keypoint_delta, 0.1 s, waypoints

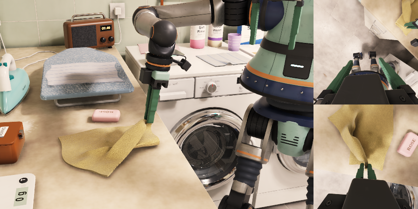R -17 409 872, -16 99 -7, -35 1 94, 10. L 277 191 836, 0 100 0, -86 0 50, 80. Camera 472, 0 39 92, 100 -1 0

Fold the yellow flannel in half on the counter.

R495503514499500505502499497 L500500500
